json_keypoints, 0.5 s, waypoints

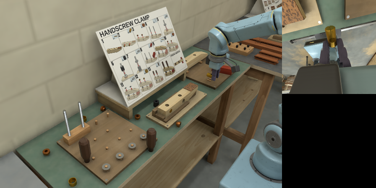R 392 -53 101, 0 -7 -100, 1 -100 7, 17. Base. Camera 10 867 665, 54 -62 -57, -75 -66 0
{"arm": {"points": [392.1, -44.5, 220.4, 391.6, -34.5, 99.4, 392.1, -71.3, 102.0]}, "base": [0.0, 0.0, 0.000]}

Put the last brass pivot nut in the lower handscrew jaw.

{"arm": {"points": [382.8, 94.4, 184.4, 381.5, 90.3, 64.0, 381.6, 70.4, 66.4]}, "base": [0.0, 0.1, 0.000]}
